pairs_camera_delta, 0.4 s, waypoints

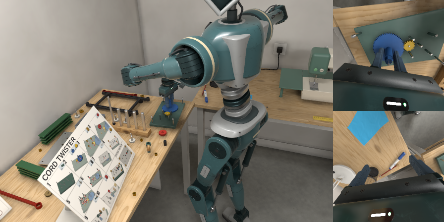R 324 -227 1610, 7 83 55, -68 44 -58, 110. L 18 -42 1548, 7 83 55, -64 46 -62, 28. Base. Camera 869, -7 -83 -55

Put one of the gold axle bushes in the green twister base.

R: position x=+0 y=+0 z=+0 | L: position x=-12 y=-72 z=-62 rotation rx=+0.6 ry=+2.1 rz=+1.6
